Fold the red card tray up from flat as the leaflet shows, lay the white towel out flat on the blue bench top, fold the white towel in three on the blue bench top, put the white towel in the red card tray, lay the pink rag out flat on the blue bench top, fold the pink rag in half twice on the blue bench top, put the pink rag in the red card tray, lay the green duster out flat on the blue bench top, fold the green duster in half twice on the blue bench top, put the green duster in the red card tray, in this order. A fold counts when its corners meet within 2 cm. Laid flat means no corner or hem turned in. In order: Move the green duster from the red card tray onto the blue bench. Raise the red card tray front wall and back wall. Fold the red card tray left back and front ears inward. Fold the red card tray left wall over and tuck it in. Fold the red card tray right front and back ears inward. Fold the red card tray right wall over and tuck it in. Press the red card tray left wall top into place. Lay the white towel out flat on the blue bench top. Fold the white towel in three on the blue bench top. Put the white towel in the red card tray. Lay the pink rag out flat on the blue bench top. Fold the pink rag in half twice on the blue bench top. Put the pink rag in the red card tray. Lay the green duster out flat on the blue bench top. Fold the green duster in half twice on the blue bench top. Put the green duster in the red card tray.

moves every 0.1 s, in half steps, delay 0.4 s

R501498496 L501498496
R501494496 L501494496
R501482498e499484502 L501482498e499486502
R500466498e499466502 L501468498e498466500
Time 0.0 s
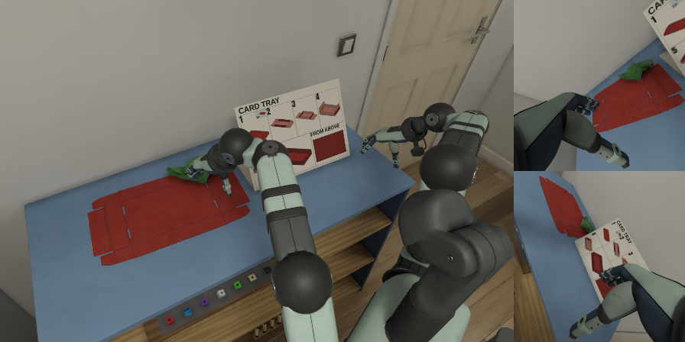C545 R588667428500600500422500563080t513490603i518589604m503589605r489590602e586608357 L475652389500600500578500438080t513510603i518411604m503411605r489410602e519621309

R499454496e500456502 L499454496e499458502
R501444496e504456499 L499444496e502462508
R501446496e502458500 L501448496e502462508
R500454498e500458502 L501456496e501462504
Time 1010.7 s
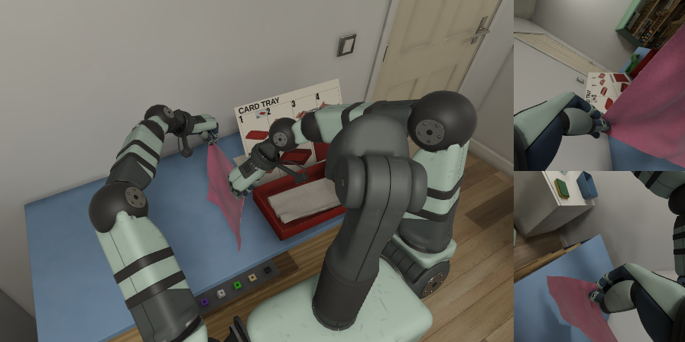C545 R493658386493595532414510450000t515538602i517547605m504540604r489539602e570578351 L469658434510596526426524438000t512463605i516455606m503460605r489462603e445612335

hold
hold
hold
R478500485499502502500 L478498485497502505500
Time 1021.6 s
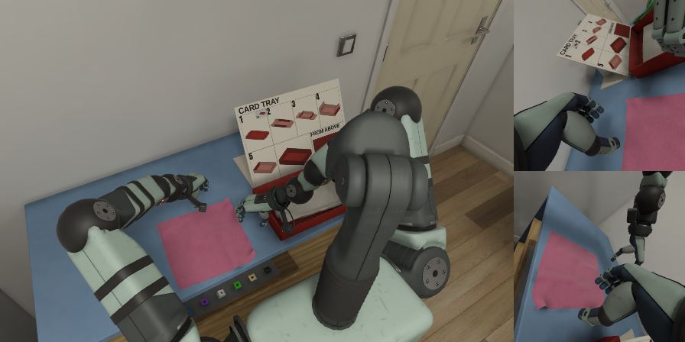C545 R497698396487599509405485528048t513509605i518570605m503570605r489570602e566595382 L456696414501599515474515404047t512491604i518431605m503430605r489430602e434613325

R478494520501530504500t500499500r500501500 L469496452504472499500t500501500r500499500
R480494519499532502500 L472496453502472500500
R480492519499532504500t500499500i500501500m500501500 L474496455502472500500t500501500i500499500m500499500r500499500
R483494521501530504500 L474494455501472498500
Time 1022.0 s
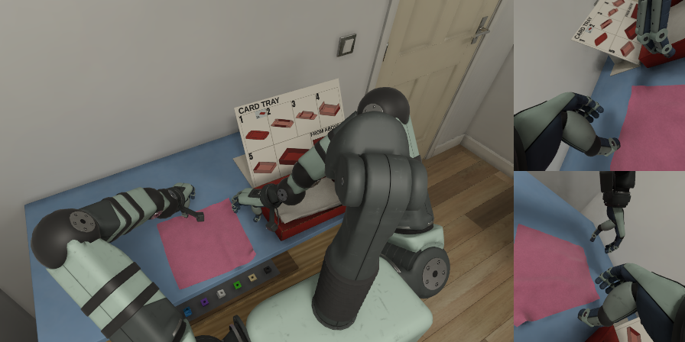C545 R492697401487598512415482549050t513508605i518571605m503571605r489571602e558594378 L449696404498598517496517402049t512491604i518430605m503429605r489429602e430610317

R483494523501530504500t500499500r501501500 L472494455504470499500
R481492521499532504500 L470494454504470499500t500501500r500499500
R482492519499530504500 L475496457502474500500
R490494511500518502500 L485496473500484500500
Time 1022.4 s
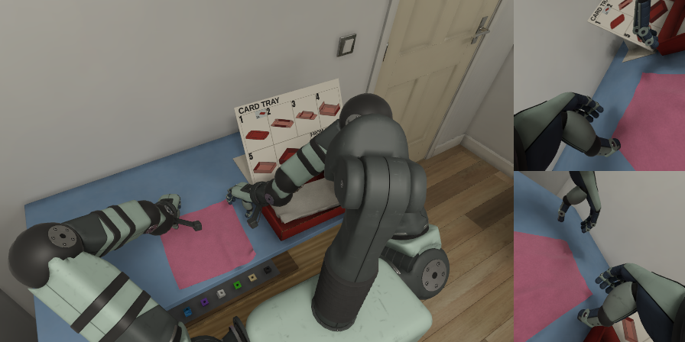C545 R487695406487598514429481567051t513508605i518571605m503571605r489571602e548594372 L442695394496598519517519403051t512492604i518429605m503429605r489428602e428608310

L498498490
R504498501
L504498501500500500500
hold
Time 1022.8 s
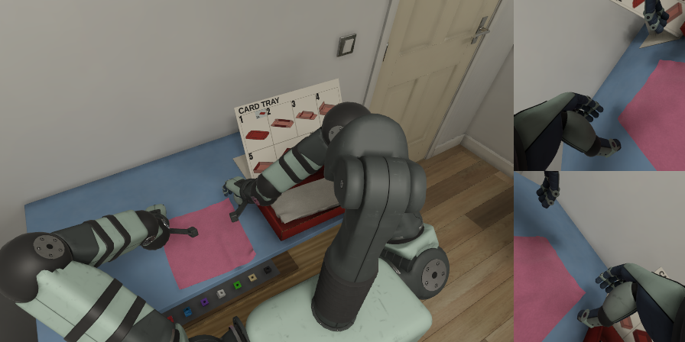C545 R483694410488598516444480580052t513507605i518572605m503572605r490572602e541595368 L437695386493598520535521409052t512493604i518429605m503428605r489428602e428606305

hold
R501500498 L501500498
R500500500 L501500498
hold
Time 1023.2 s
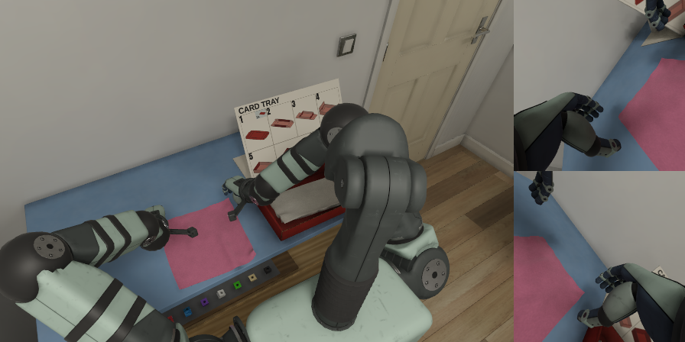C545 R483694410488598517444479580052t513507605i518572605m503572605r490572602e541595368 L437695386493598519535521409052t512493604i518429605m503428605r489428602e428605305

L502498500
hold
R503498497
B496501500
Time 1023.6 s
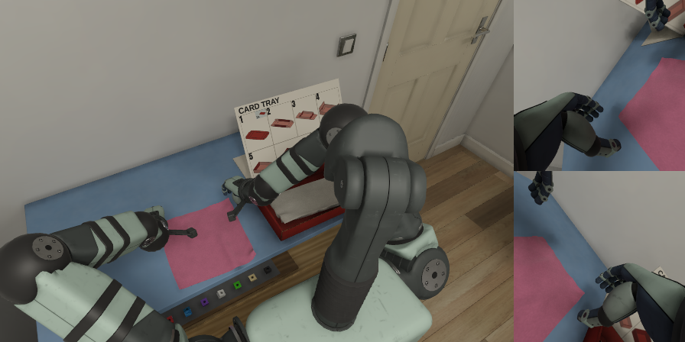C545 R483694410488598517444480580052t513507605i518572605m503572605r490572602e541595368 L436695386493598519535521409052t512493604i518429605m503428605r489428602e427606305

B483503501
B468506502
B457508502
B454508502
B460507502
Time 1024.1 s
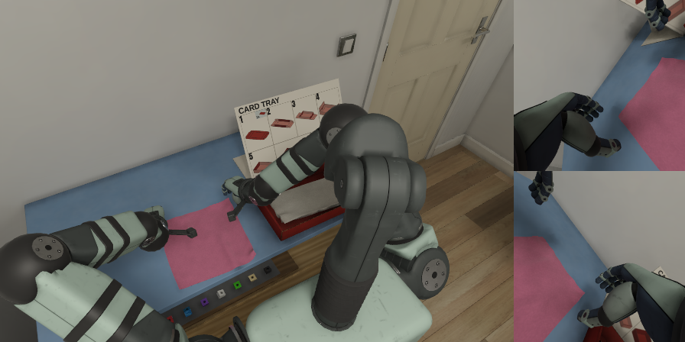C545 R483694410488598516444480580052t513507605i518572605m503572605r490572602e542595365 L436695385493598519535520409052t512493604i518429605m503428605r489428602e428606302

B474505502
hold
hold
hold
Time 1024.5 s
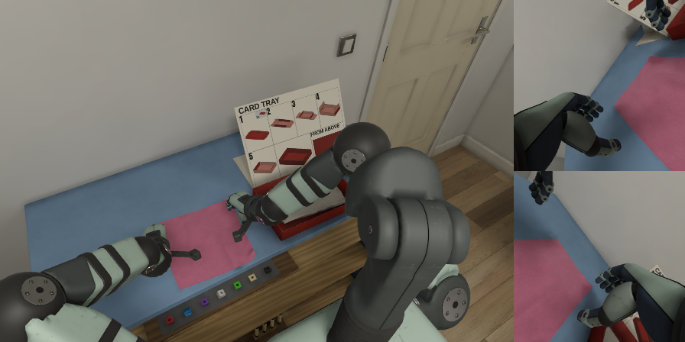C545 R489693389488598517443479580052t513507605i518572605m503572605r490572602e547595347 L442694364493598520536522409052t512493604i518429605m503428605r489428602e434605283

hold
hold
hold
hold
